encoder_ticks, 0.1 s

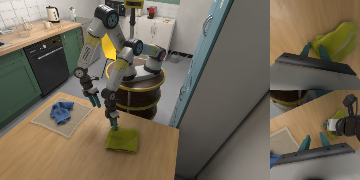R joints 36 21 -36 129 49 42 -53, 314 -462 151, 31 21 -93, 79 49 37, 40. L joints -66 69 -10 77 -10 39 -7, 439 -381 29, 21 5 -98, 95 23 21, 37. Camera 1045 -583 873, -68 39 -62, 44 90 8
2455,2292,1642,3512,2609,2523,1446,40,1293,2837,1931,2922,1931,2495,1968,37

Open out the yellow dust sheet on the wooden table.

2455,2292,1642,3512,2609,2523,1446,40,1295,2838,1931,2919,1931,2498,1966,27
